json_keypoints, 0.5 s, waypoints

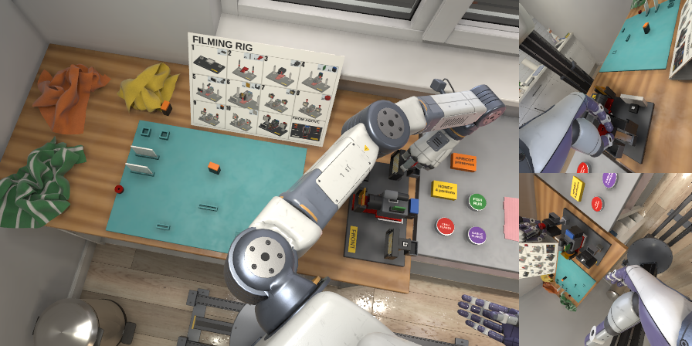R 366 -128 278, -47 88 4, 19 15 -97, 96, tips 15 -12 123, 21 106 124, 4 106 125, -13 107 122, -28 104 102. L 579 186 161, 0 1 -100, 100 -8 0, 10, tips 13 -33 123, 21 -45 118, 6 -69 127, -10 -43 56, -22 -42 51. Base. Camera 38 188 1139, 21 23 -95, 74 -68 0
{"right": {"points": [422.2, -233.9, 272.8, 354.8, -136.5, 333.9, 376.8, -119.7, 221.3], "thumb": [15.0, -12.0, 123.1], "index": [21.1, 105.7, 124.2], "middle": [4.0, 106.2, 125.3], "ring": [-12.5, 106.7, 121.6], "little": [-28.1, 104.4, 102.2]}, "left": {"points": [579.5, 184.8, 281.1, 593.9, 184.9, 161.0, 564.4, 187.2, 161.1], "thumb": [12.5, -32.5, 123.4], "index": [21.0, -44.9, 118.1], "middle": [5.9, -69.4, 126.6], "ring": [-10.1, -43.3, 56.0], "little": [-22.3, -42.0, 51.0]}, "base": [0.0, 0.0, 0.000]}

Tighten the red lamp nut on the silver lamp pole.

{"right": {"points": [421.6, -235.5, 273.3, 354.2, -138.2, 334.5, 376.3, -121.2, 221.9]}, "left": {"points": [576.0, 178.0, 280.6, 595.3, 204.1, 160.7, 556.6, 153.2, 160.4], "thumb": [15.0, -21.6, 124.5], "index": [24.2, -91.4, 124.7], "middle": [6.2, -72.0, 125.9], "ring": [-10.0, -39.6, 64.0], "little": [-21.0, -39.6, 58.0]}, "base": [-0.5, 0.6, 0.000]}
